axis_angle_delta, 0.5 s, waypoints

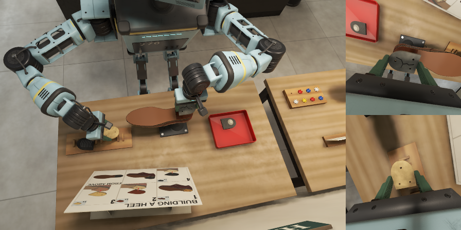R 480 -287 872, 2 32 -95, 99 -13 -2, 56. L 471 54 1022, 0 0 -100, 1 -100 0, 72. Base. Camera 787 -106 1751, -37 12 -92, 17 98 6

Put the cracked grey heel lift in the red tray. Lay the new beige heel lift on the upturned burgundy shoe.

right position: 0.0 0.9 10.8; rotation: -0.85 0.04 0.53 4.1; gripper: 4.6
left position: 3.8 9.3 -0.2; rotation: -0.76 0.00 0.65 0.2; gripper: 6.2
base: 0.0 0.0 0.0
